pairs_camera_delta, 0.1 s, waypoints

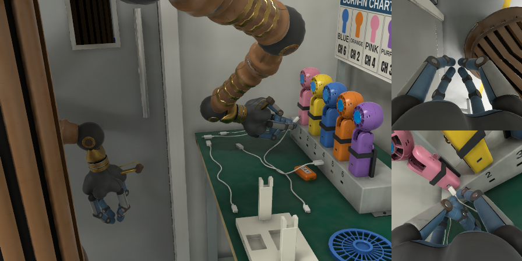R 314 -23 1361, 92 16 35, -26 92 28, 0, tips 0 35 115, 11 0 179, 0 -7 139, -12 0 180. L -250 263 1269, 16 87 46, 82 14 -56, 16, tips 0 18 179, 18 0 178, 0 -18 179, -17 0 178. Base. Camera 1386, -4 -92 -38

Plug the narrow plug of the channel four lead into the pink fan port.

R: position x=+0 y=-1 z=-1 grip=+1 thumb thumb_x=+0 thumb_y=-1 thumb_z=+6 index index_x=-2 index_y=+0 index_z=-1 middle middle_x=+0 middle_y=-6 middle_z=-10 ring ring_x=+4 ring_y=+0 ring_z=-2 | L: position x=+0 y=+0 z=+0 grip=-1 thumb thumb_x=+0 thumb_y=+0 thumb_z=+0 index index_x=+0 index_y=+0 index_z=+0 middle middle_x=+0 middle_y=+0 middle_z=+0 ring ring_x=+0 ring_y=+0 ring_z=+0 | base forward=+0 left=+0 turn_left=+0.0
